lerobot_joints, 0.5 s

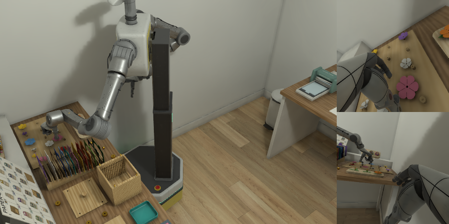R joints -55 37 -25 134 106 -5 -76, 162 -140 58, 32 54 -78, 87 16 47, 104, tips 9 -10 133, 25 112 135, 6 113 135, -11 113 131. L joints 13 55 -45 109 38 -41 14, 534 295 34, 1 1 -100, -81 59 0, 29, tips 15 -19 122, 16 -82 124, 7 -47 80, -11 -43 71. Torso joints 868. Base. Camera -226 1709 1349, 3 -79 -62, -100 -4 0
{"right_j1.pos": -54.8, "right_j2.pos": 37.0, "right_j3.pos": -25.5, "right_j4.pos": 134.0, "right_j5.pos": 105.8, "right_j6.pos": -5.4, "right_j7.pos": -76.3, "right_grip.pos": 100, "right_thumb_x.pos": 8.8, "right_thumb_y.pos": -10.0, "right_thumb_z.pos": 133.1, "right_index_x.pos": 24.9, "right_index_y.pos": 112.3, "right_index_z.pos": 134.9, "right_middle_x.pos": 6.5, "right_middle_y.pos": 112.7, "right_middle_z.pos": 135.3, "right_ring_x.pos": -11.4, "right_ring_y.pos": 113.2, "right_ring_z.pos": 131.3, "left_j1.pos": 13.0, "left_j2.pos": 55.0, "left_j3.pos": -45.5, "left_j4.pos": 108.7, "left_j5.pos": 37.6, "left_j6.pos": -40.8, "left_j7.pos": 14.4, "left_grip.pos": 28, "left_thumb_x.pos": 14.5, "left_thumb_y.pos": -19.2, "left_thumb_z.pos": 122.0, "left_index_x.pos": 16.4, "left_index_y.pos": -82.5, "left_index_z.pos": 123.6, "left_middle_x.pos": 6.7, "left_middle_y.pos": -46.9, "left_middle_z.pos": 80.4, "left_ring_x.pos": -10.7, "left_ring_y.pos": -43.4, "left_ring_z.pos": 71.2, "t1.pos": 867.8, "forward.pos": 0.0, "left.pos": 0.0, "turn_left.pos": 0.0}

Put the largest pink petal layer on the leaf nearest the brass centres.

{"right_j1.pos": -54.8, "right_j2.pos": 37.0, "right_j3.pos": -25.5, "right_j4.pos": 134.0, "right_j5.pos": 105.8, "right_j6.pos": -5.4, "right_j7.pos": -76.3, "right_grip.pos": 100, "right_thumb_x.pos": 8.8, "right_thumb_y.pos": -9.9, "right_thumb_z.pos": 133.1, "right_index_x.pos": 24.9, "right_index_y.pos": 112.2, "right_index_z.pos": 134.9, "right_middle_x.pos": 6.5, "right_middle_y.pos": 112.7, "right_middle_z.pos": 135.4, "right_ring_x.pos": -11.4, "right_ring_y.pos": 113.1, "right_ring_z.pos": 131.4, "left_j1.pos": 12.5, "left_j2.pos": 54.7, "left_j3.pos": -45.5, "left_j4.pos": 108.6, "left_j5.pos": 36.8, "left_j6.pos": -40.6, "left_j7.pos": 14.4, "left_grip.pos": 28, "left_thumb_x.pos": 14.6, "left_thumb_y.pos": -18.8, "left_thumb_z.pos": 121.9, "left_index_x.pos": 16.3, "left_index_y.pos": -82.4, "left_index_z.pos": 123.4, "left_middle_x.pos": 6.8, "left_middle_y.pos": -47.0, "left_middle_z.pos": 79.8, "left_ring_x.pos": -10.8, "left_ring_y.pos": -43.4, "left_ring_z.pos": 71.1, "t1.pos": 867.8, "forward.pos": 0.0, "left.pos": 0.0, "turn_left.pos": 0.0}
